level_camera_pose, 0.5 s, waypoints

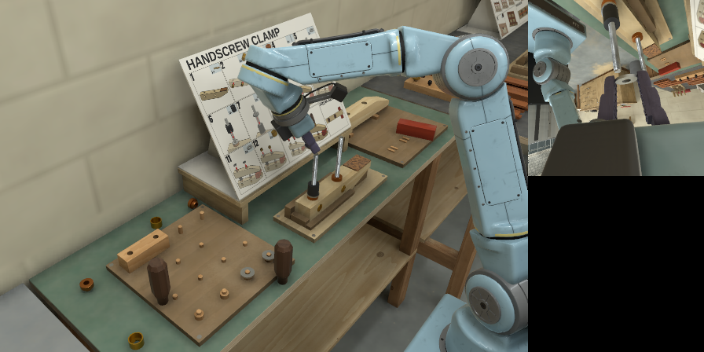R 97 480 797, 47 86 17, -33 -1 95, 25. Base. Camera 665, 0 57 82, 100 0 0
R524620449547586517467499595025 B500500500

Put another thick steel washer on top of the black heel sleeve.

R527624448547586517467499595000 B500501500
